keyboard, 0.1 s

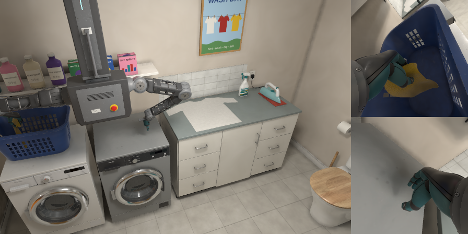R -260 1219 1648, 1 100 1, -34 -1 94, 54, tips 15 12 124, 21 81 125, 4 82 125, -13 82 122. L -1201 1044 1443, -14 99 2, -75 -9 -65, 7, tips 14 -38 123, 21 -60 125, 4 -60 124, -13 -57 123. Base. Camera 2166, -1 56 83, 100 1 0

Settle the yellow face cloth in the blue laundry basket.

L> x7
